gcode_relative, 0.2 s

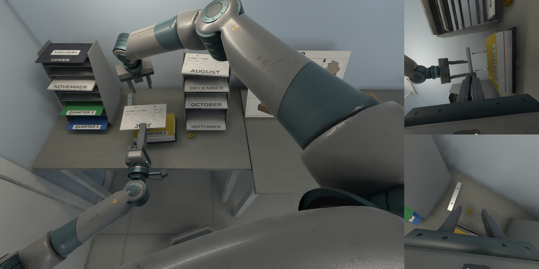R 817 34 142, 37 2 -93, 6 -100 1, 61. L 603 61 127, 97 -23 0, 0 0 -100, 6. Base. Camera 124 -21 715, 53 -18 -83, -31 -95 0

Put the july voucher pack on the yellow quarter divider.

T2 G91 G1 X3.8 Y-13.4 Z-0.1 A0.0 B0.0 C0.0 S0.0
